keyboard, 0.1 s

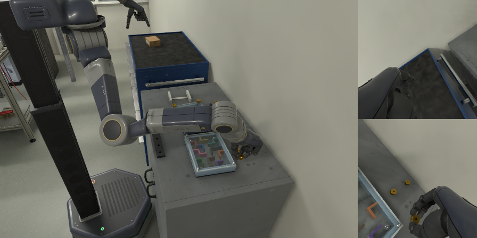R 207 557 544, 0 100 0, 86 0 50, 12, tips 15 33 124, 24 59 125, 6 61 125, -10 43 56, -22 42 51. L -221 341 1308, 0 100 0, -94 0 -33, 71, tips 15 12 123, 15 -104 124, 6 -44 74, -10 -41 66, -21 -39 60. Base. Camera 643, 0 60 80, 100 0 0

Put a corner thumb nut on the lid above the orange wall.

R> a5 f4 w1 q3 x12 L> x1
